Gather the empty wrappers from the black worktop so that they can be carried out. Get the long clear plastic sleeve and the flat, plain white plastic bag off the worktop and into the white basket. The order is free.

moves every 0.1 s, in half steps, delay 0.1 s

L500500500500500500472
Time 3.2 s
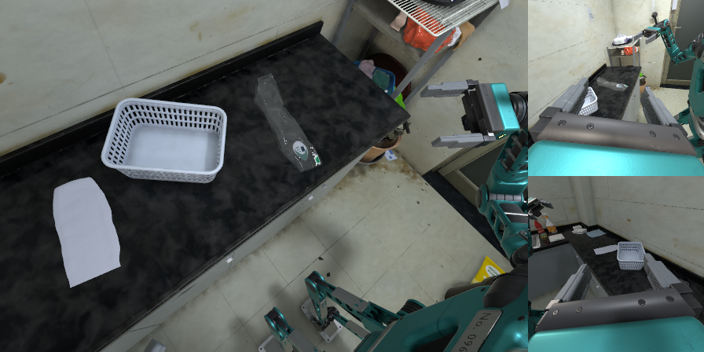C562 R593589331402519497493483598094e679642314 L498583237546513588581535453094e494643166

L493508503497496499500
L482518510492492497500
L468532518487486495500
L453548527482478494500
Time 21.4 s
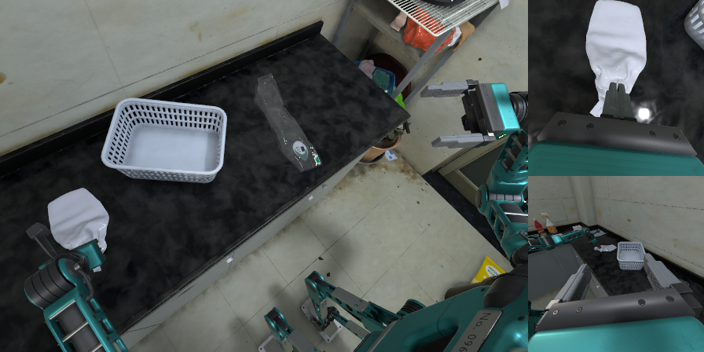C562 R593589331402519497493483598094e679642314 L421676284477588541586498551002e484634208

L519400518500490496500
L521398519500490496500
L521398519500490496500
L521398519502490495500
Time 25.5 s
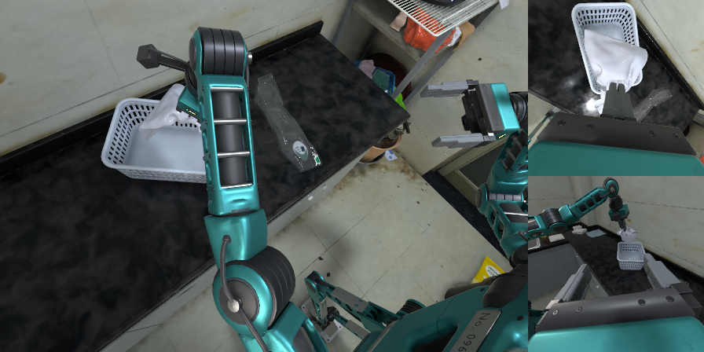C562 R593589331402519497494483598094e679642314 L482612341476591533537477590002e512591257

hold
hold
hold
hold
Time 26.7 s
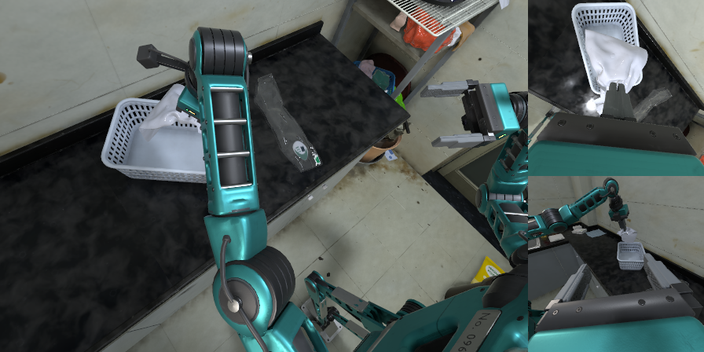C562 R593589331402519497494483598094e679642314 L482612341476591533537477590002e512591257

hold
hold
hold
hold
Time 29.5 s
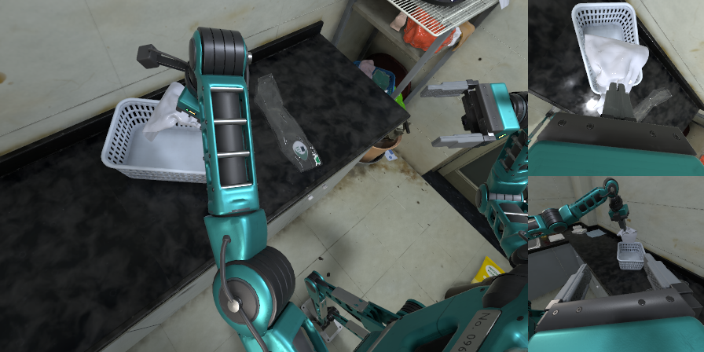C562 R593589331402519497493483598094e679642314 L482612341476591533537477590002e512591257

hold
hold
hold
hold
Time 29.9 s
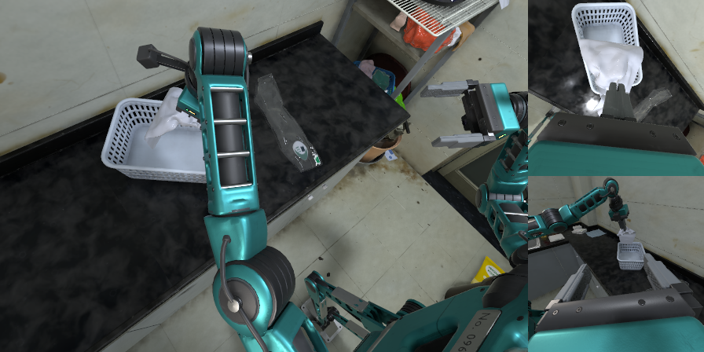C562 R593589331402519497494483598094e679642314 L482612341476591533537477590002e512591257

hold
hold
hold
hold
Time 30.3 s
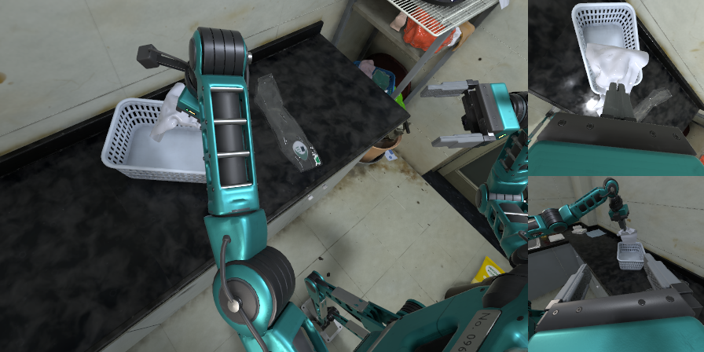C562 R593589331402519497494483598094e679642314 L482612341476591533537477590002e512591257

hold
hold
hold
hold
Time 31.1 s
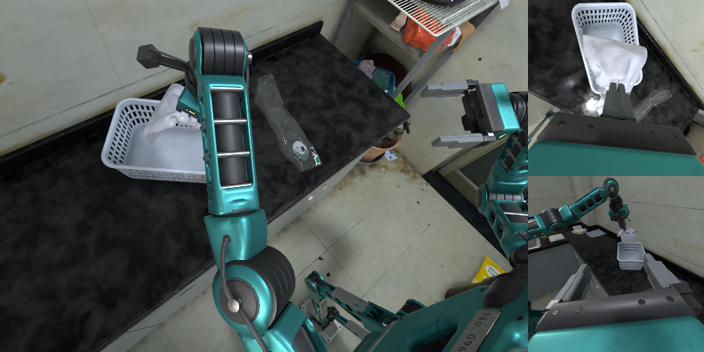C562 R593589331402519497494483598094e679642314 L482612341476591533537477590002e512591257

hold
hold
hold
hold
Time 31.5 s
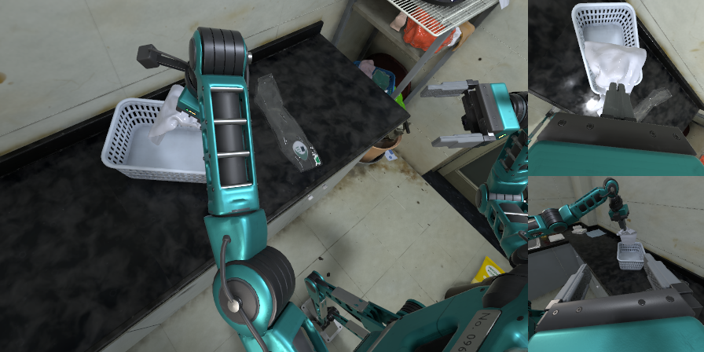C562 R593589331402519497494483598094e679642314 L482612341476591533537477590002e512591257

hold
hold
hold
hold
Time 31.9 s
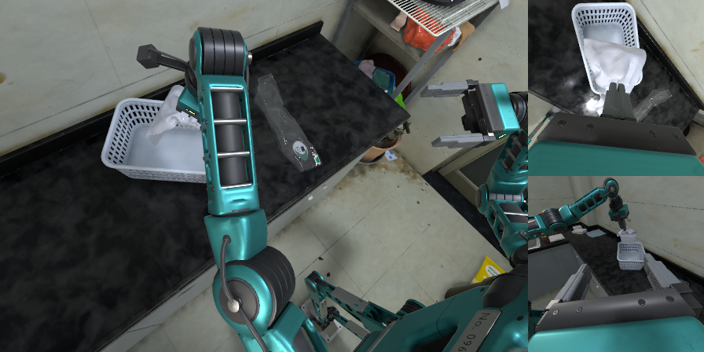C562 R593589331402519497494483598094e679642314 L482612341476591533537477590002e512591257

hold
hold
hold
hold
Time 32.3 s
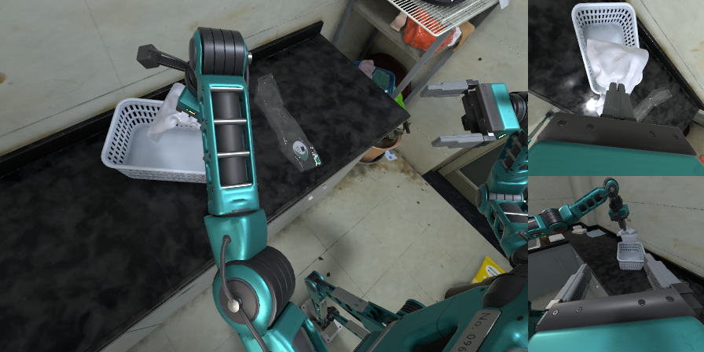C562 R593589331402519497494483598094e679642314 L482612341476591533537477590002e512591257

hold
hold
hold
hold
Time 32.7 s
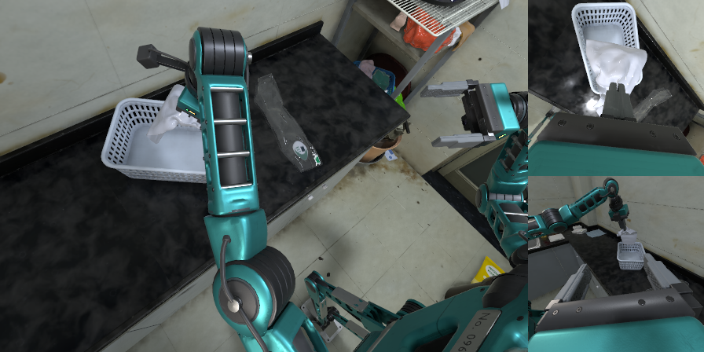C562 R593589331402519497494483598094e679642314 L482612341476591533537477590002e512591257

hold
hold
hold
hold
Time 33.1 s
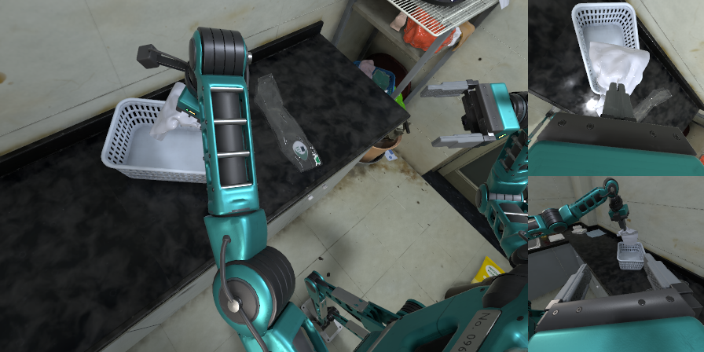C562 R593589331402519497494483598094e679642314 L482612341476591533537477590002e512591257

hold
hold
hold
hold
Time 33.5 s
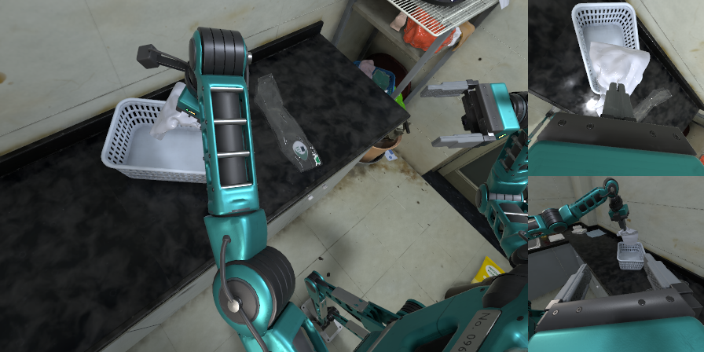C562 R593589331402519497494483598094e679642314 L482612341476591533537477590002e512591257

hold
hold
hold
hold
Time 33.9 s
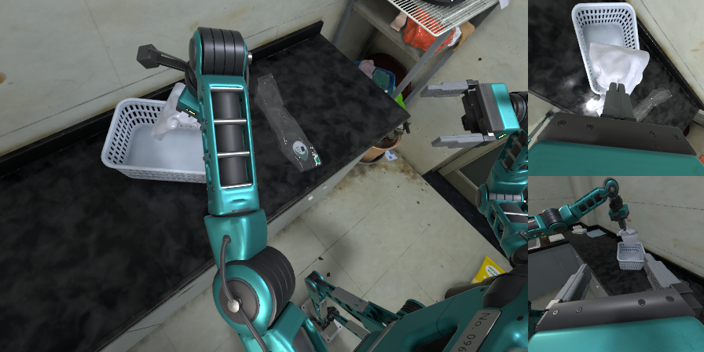C562 R593589331402519497494483598094e679642314 L482612341476591533537477590002e512591257

hold
hold
hold
hold
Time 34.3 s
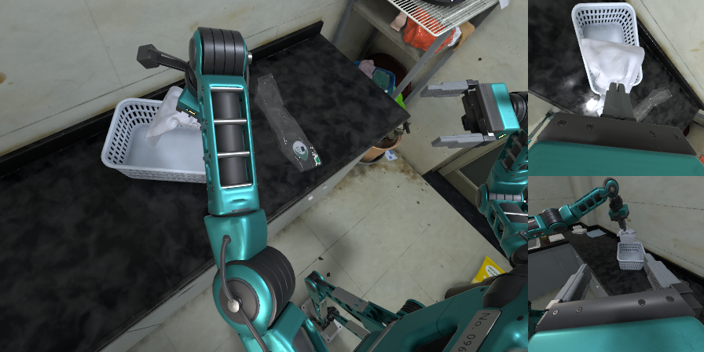C562 R593589331402519497494483598094e679642314 L482612341476591533537477590002e512591257

hold
L489516505504498500500
L477536507508498503500
L462558512511498506500
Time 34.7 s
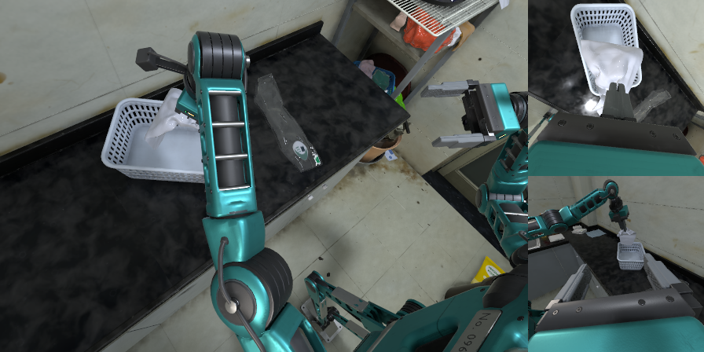C562 R593589331402519497494483598094e679642314 L481615341475591534536476590002e511592257

L452570516516496506500
L449576517518496507500
L447578518518496507500
L446578516517496508500
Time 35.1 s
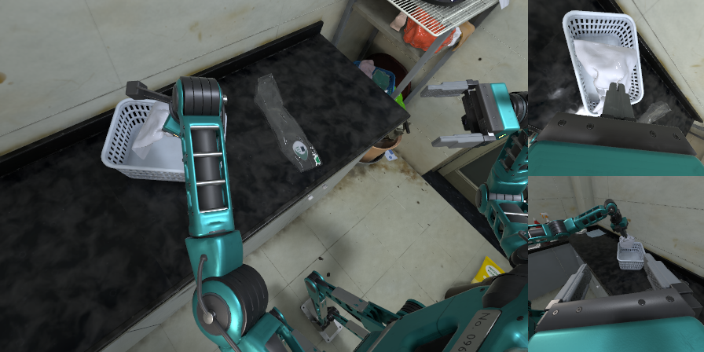C562 R593589331402519497494483598094e679642314 L470630345470585544535467588002e505604253

L448578515517494508500
L451576517518494507500
L457572516515496509500
L482562510505500507500
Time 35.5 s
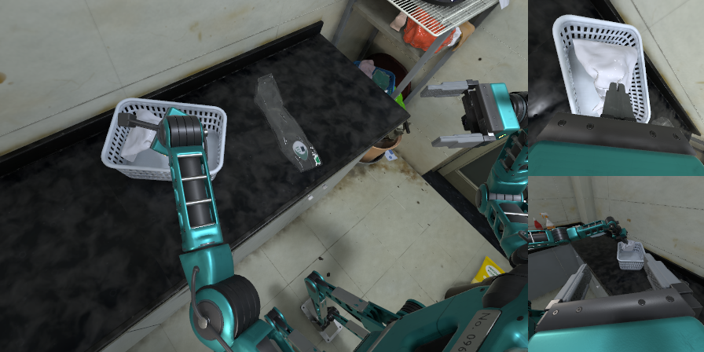C562 R593589331402519497494483598094e679642314 L459647348463577553534459584002e503614251

L511550506494504507500e511508506
L533540501485508506500e512502508
L545532498481510506500
L550532496478510505500
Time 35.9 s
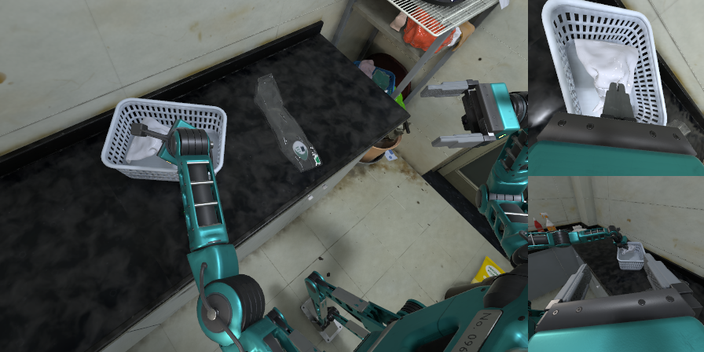C562 R593589331402519497494483598094e679642314 L462658349461578550540466585002e506617252

L549530499478508505500
L542526497480508504500
L534520499486506504500
L519510499492504501500
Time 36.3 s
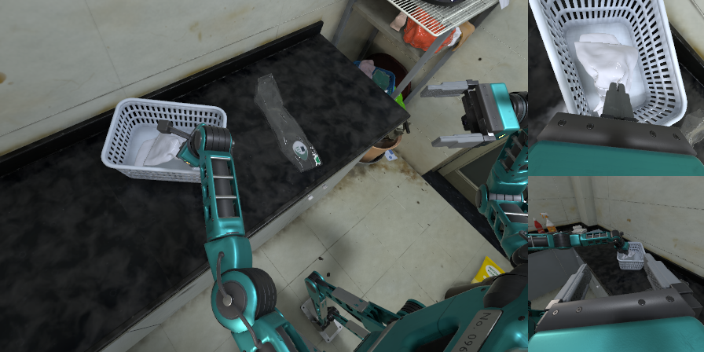C562 R593589331402519497494483598094e679642314 L472664349461583540546480586002e511618255

hold
L500500500
hold
hold
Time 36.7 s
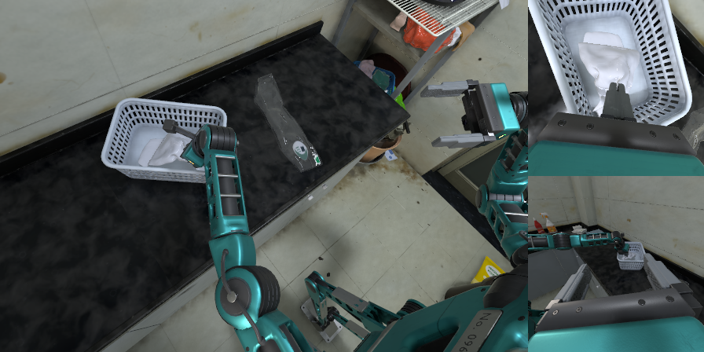C562 R593589331402519497494483598094e679642314 L474665349461584538547482586002e512618256

hold
hold
hold
hold
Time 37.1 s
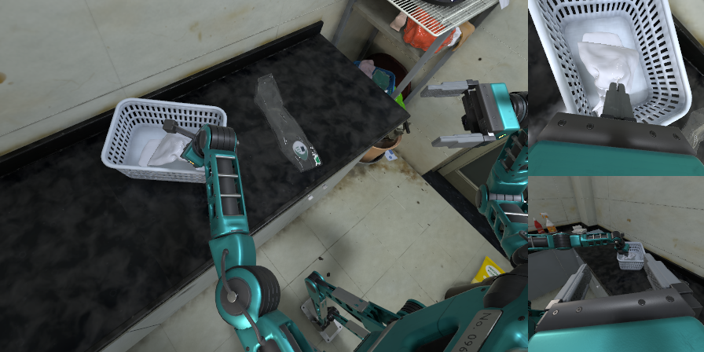C562 R593589331402519497494483598094e679642314 L474665349461584538547482586002e512618256

hold
hold
hold
hold
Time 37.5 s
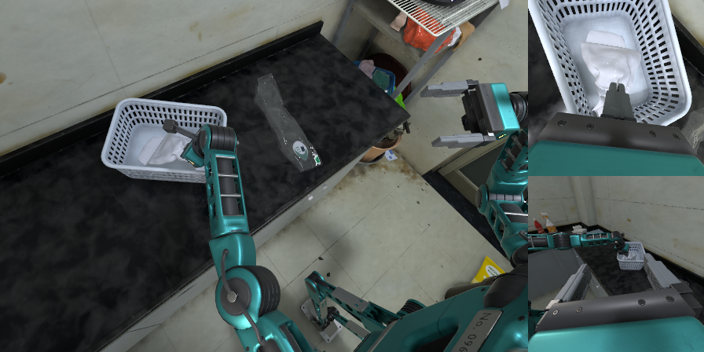C562 R593589331402519497494483598094e679642314 L474665349461584538547482586002e512618256

hold
hold
hold
hold
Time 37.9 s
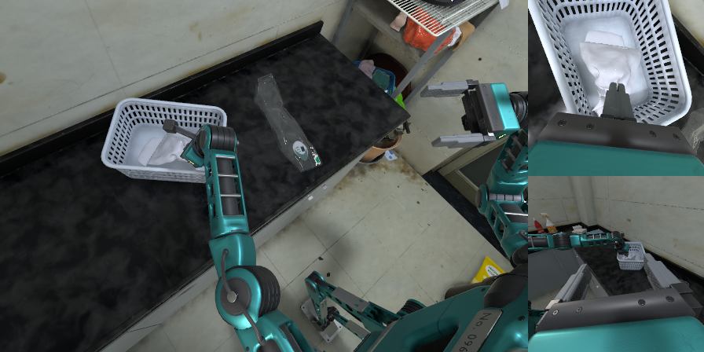C562 R593589331402519497494483598094e679642314 L474665349461584538547482586002e512618256

hold
hold
hold
hold
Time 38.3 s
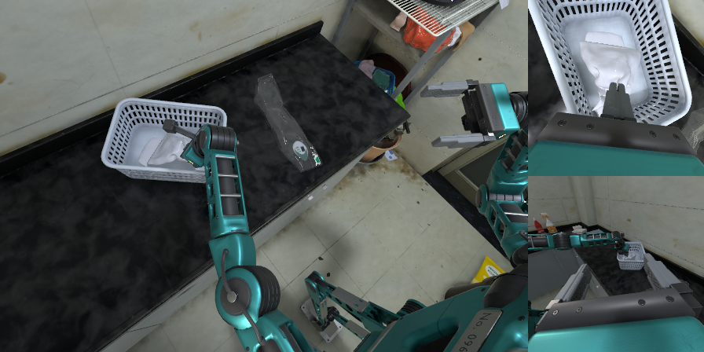C562 R593589331402519497494483598094e679642314 L474665349461584538547482586002e512618256

hold
hold
hold
hold
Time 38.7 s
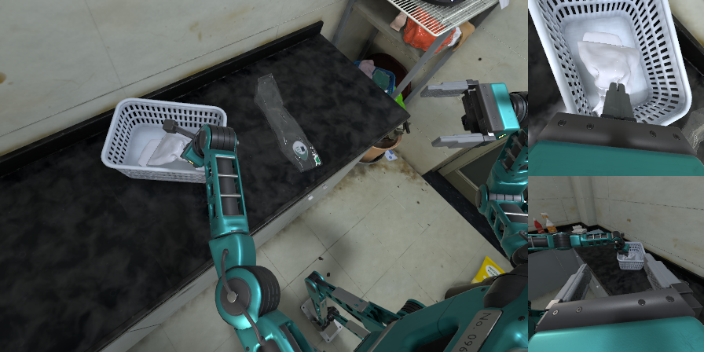C562 R593589331402519497494483598094e679642314 L474665349461584538547482586002e512618256

hold
hold
hold
hold
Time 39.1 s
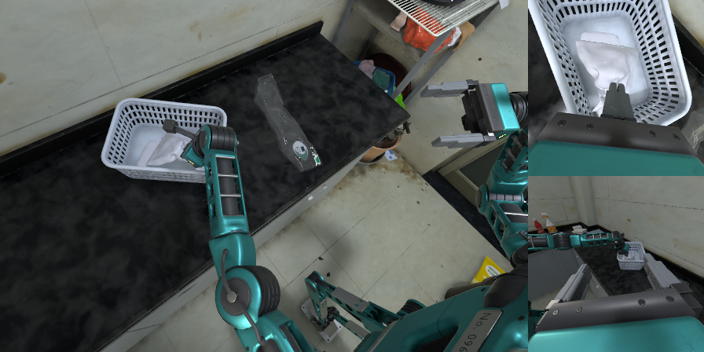C562 R593589331402519497494483598094e679642314 L474665349461584538547482586002e512618256

hold
hold
hold
hold
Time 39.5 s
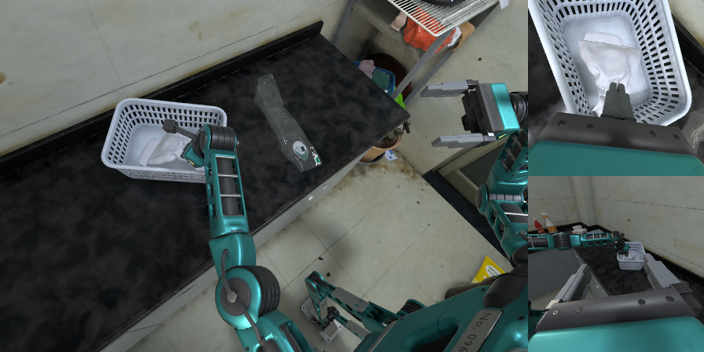C562 R593589331402519497494483598094e679642314 L474665349461584538547482586002e512618256

hold
hold
hold
hold
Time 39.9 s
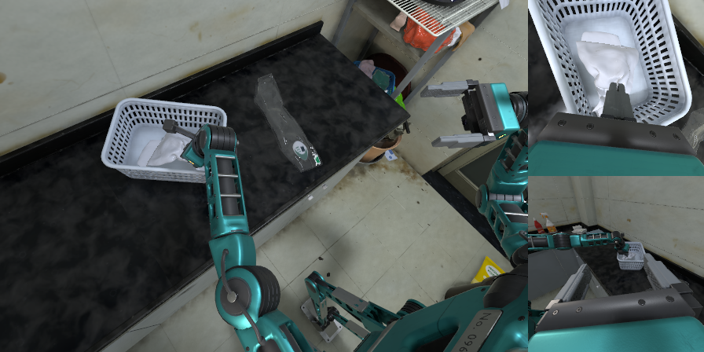C562 R593589331402519497494483598094e679642314 L474665349461584538547482586002e512618256

L500500500500500500540
L500500500500500500540
L500500500500500500540
L500500500500500500540
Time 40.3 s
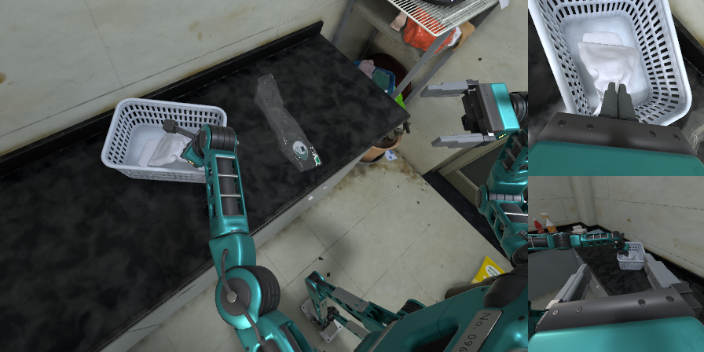C562 R593589331402519497494483598094e679642314 L474665349461584538547482586010e512618256

L500500500500500500540
L500500500500500500534
hold
hold
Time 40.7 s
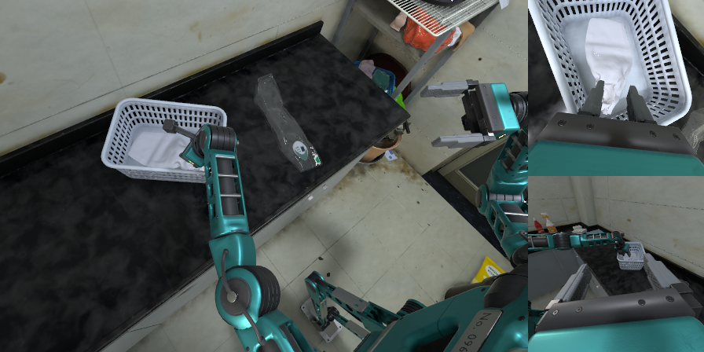C562 R593589331402519497494483598094e679642314 L474665349461584538547482586046e512618256

hold
hold
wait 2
L501490497
L502472495
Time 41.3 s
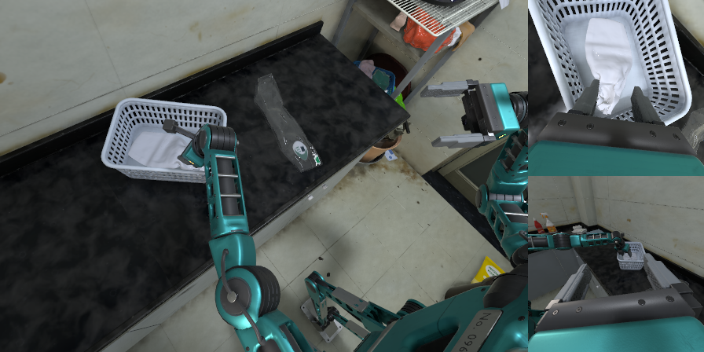C562 R593589331402519497494483598094e679642314 L474665349461584538547482586058e512618256

L502450490
L508430483
L512418473
L519414462
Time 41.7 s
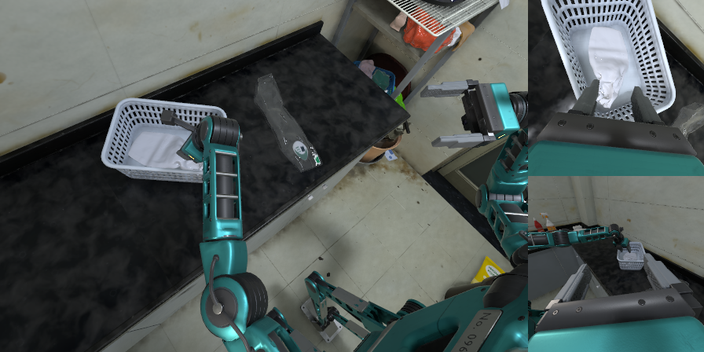C562 R593589331402519497493483598094e679642314 L475652346461584539547482586058e507616253

L520422459
L516442467
L510466478
L502486490
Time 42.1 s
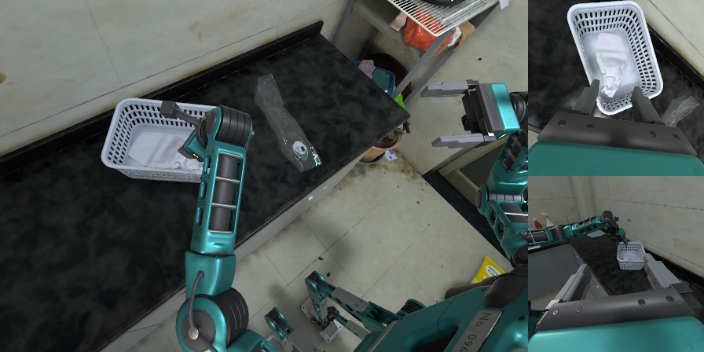C562 R593589331402519497493483598094e679642314 L479637338461584539547482586058e499613247

hold
hold
hold
R495512504498506496483 L503498481498504501500
R490524507495512493500 L503498460496508502500
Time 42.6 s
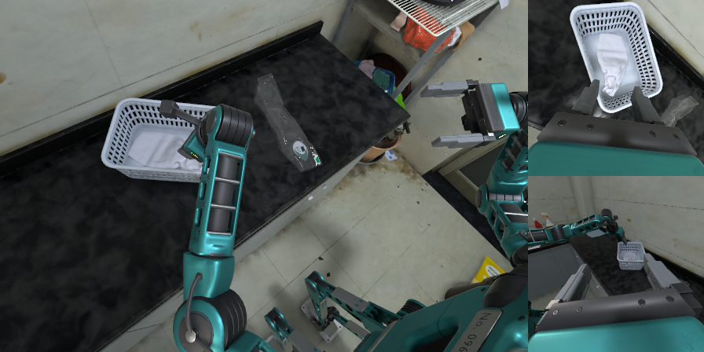C562 R593589332402520497494483598094e679642313 L479636337461584539548482586058e497613245

R483538511492518491500 L502498434494512500500
R477552516489524489500 L503496414494518500500
R475560517488526488500 L504494403492520501500
R475562517487528486500 L505496398492520501500
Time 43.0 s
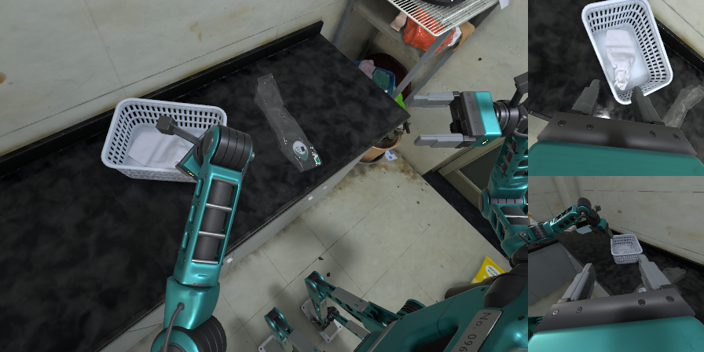C562 R590597334404526508506489599077e681643311 L480635324464585539556486582058e490617235

R476564521487530484500 L507496397490522502500
R475564519489530483500 L506494396489522500500
R475564519489530483500 L505494398491522499500
R477562518487530486500 L505496398491522499500e480508411
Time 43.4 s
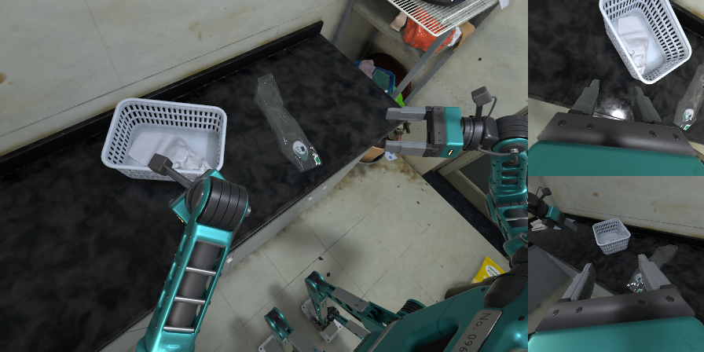C562 R584611338411539526527497596077e684641310 L482634301469587539568492573058e481619216

R477562518487530486500 L504496396489522500500
R477564518487528486500 L504494396490520502500
R477564516487528486500 L505494400492520501500
R478564516487530484500 L507496408491520499500
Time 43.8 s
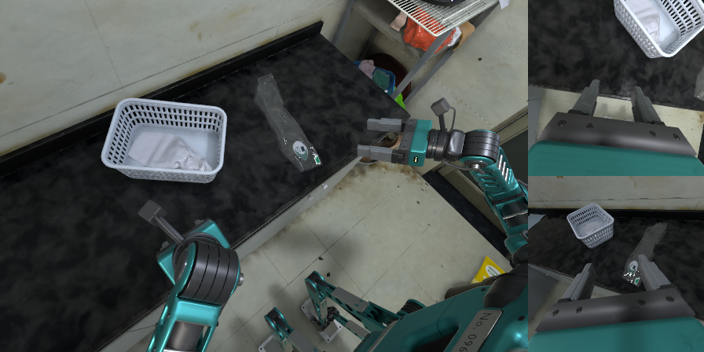C562 R579626342424551540547501588077e681639314 L483633279474589538579497561058e478619196

R479564517487530484500 L504496427491516499500
R479564517487530484500 L502498449494510500500
R478564516487530484500 L500500474
R478562514487528486500 L499500492499502498500
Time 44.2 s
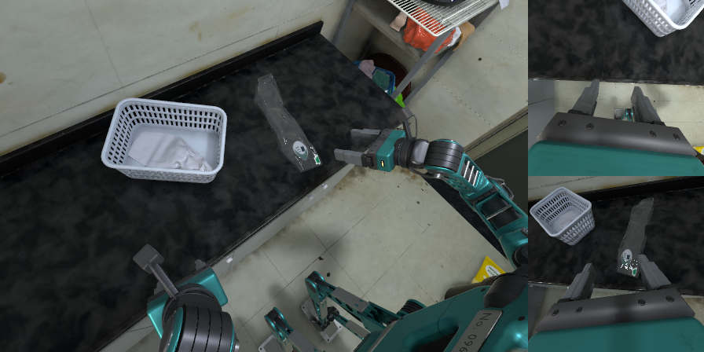C562 R574640346441564550566503575077e668645318 L484632262478590536586500551058e478616179

R478560514489526485500
R481554512490526487500 L501500502500500500500
R486542508492520491500e462504507
R490530507492514492500e479494511
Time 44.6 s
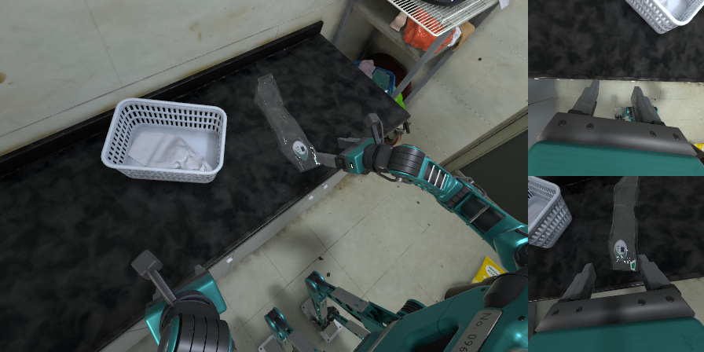C562 R569653349460574554581501559077e655650319 L484632261479591536586500551058e478615178

R495514504e490494507 L500498500
hold
R502502499500500500500
hold
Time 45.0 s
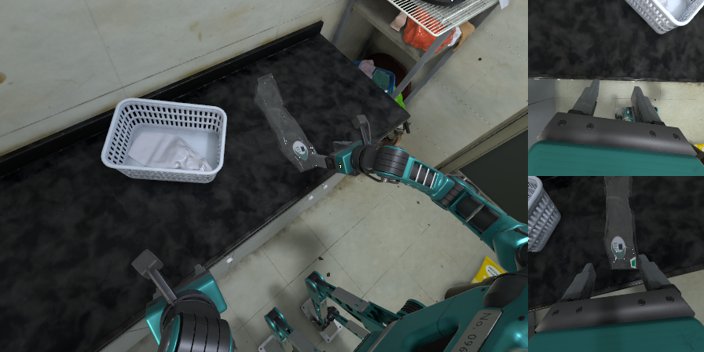C562 R568657350466577554584500554077e652649320 L484632261479591536586500551058e478615178

R498502501500500500493
R495514509e509492505
R493532520500498500500e517484510
R490552533500496500500e518494501
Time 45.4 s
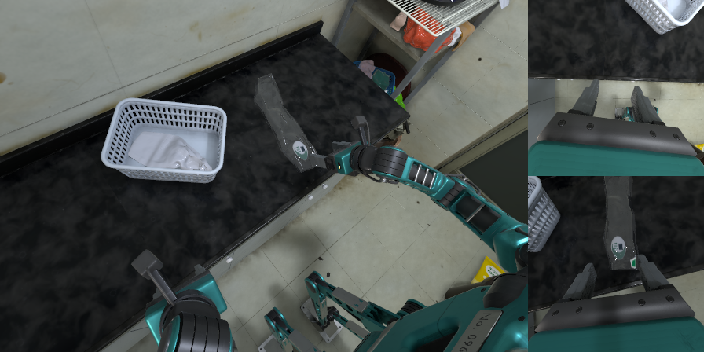C562 R567659351466577554585500553070e652649321 L484632261479591536586500551058e478615178

R485568541500494500500
R483572542500494500500
R485566537
R489558524501496502500
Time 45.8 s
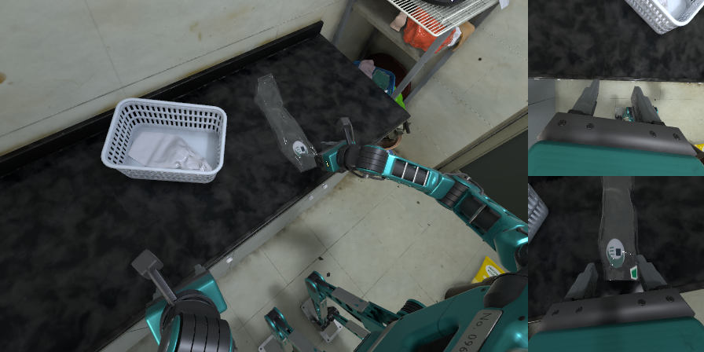C562 R564672359464577553583500556070e654649320 L484632261479591536586500551058e478615178

R492550517
R494542511
R496538506
R499522503
